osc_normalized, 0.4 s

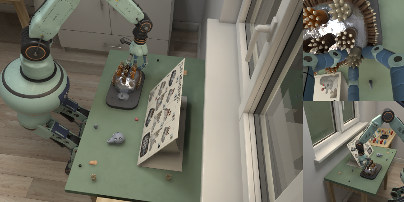R 381 140 103, -13 -11 -99, 72 67 -17, 27, tips 0 -19 145, 20 11 147, -19 11 146. Base. Camera 583 -963 1210, -7 62 -78, 99 13 2

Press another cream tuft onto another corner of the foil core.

[-0.014, -0.051, 0.260, 0.000, 0.000, 0.000, 0.53, 0.000, -0.014, 0.007, 0.000, 0.000, 0.000, 0.000, 0.000, 0.000, 0.000, 0.000, 0.000]
